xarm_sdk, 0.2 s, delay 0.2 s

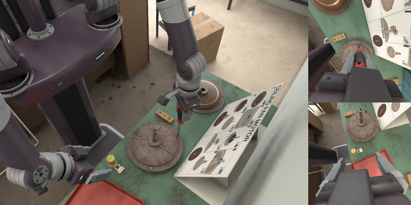R 369 -183 206, 4 58 -82, 100 -7 0, 94. L 469 126 201, 0 0 -100, 87 -49 0, 33. Base. Camera 676 -288 865, -38 47 -80, 78 63 0
right.set_servo_cartesian([368.6, -182.9, 206.1, 179.9, -35.2, 86.1])
right.set_gripper_position(850)
left.set_servo_cartesian([469.3, 126.4, 200.5, 179.7, 0.0, 60.4])
left.set_gripper_position(300)
base.move(0.0, 0.0, 0.0)

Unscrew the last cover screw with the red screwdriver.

right.set_servo_cartesian([368.8, -182.9, 206.1, 179.9, -35.2, 86.1])
left.set_servo_cartesian([465.6, 127.4, 197.8, 179.9, -0.1, 96.6])
left.set_gripper_position(212)
base.move(-0.1, 0.1, 0.0)
